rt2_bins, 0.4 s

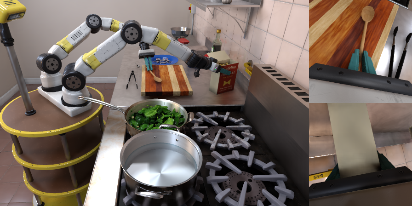R 771 -674 133, 85 -30 -43, 34 94 0, 71. L 626 -195 59, -33 -60 -73, -87 48 0, 11. Camera -427 -1225 624, 63 59 -50, 68 -73 0

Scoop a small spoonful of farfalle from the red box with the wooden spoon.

0 128 128 128 128 128 128 105 128 128 128 128 128 128 255
